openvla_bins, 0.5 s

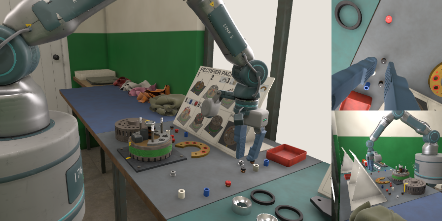R 231 132 794, 0 96 28, -67 -21 72, 23. Camera 399, 0 -96 -27

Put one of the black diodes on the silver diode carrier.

129 140 131 128 129 128 64
